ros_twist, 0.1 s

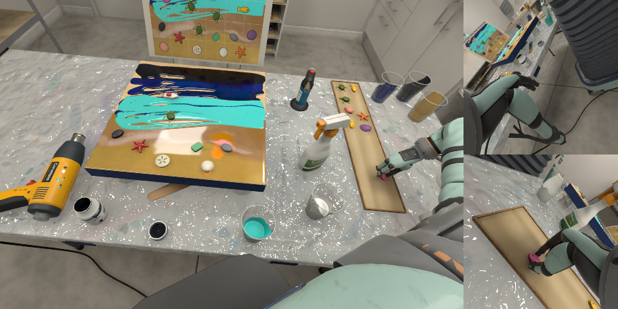R 215 -633 19, 0 0 -100, 36 93 0, 7, tips 13 25 105, 13 52 106, 5 36 63. L 270 518 101, -7 -3 -100, -41 91 0, 81, tips 13 16 100, 18 -95 101, 3 -95 102. Base. Head -25 50. Camera 117 -32 610, 49 -27 -83, -42 -91 5

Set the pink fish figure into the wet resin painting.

right_twist: {linear: {x: 0.000, y: 0.000, z: 0.000}, angular: {x: 0.00, y: 0.00, z: 0.00}}
right_gripper: {position: 0.000}
right_thumb: {thumb_x: 0.000, thumb_y: -0.017, thumb_z: -0.006}
right_index: {index_x: -0.007, index_y: 0.022, index_z: -0.007}
right_middle: {middle_x: 0.000, middle_y: 0.000, middle_z: 0.000}
left_twist: {linear: {x: 0.000, y: 0.000, z: 0.000}, angular: {x: 0.00, y: 0.00, z: 0.00}}
left_gripper: {position: 0.081}
left_thumb: {thumb_x: 0.000, thumb_y: 0.000, thumb_z: 0.000}
left_index: {index_x: 0.000, index_y: 0.000, index_z: 0.000}
left_middle: {middle_x: 0.000, middle_y: 0.000, middle_z: 0.000}
cmd_vel: {linear: {x: 0.000, y: 0.000}, angular: {z: 0.00}}
head: {pan: 0.00, tilt: 0.00}
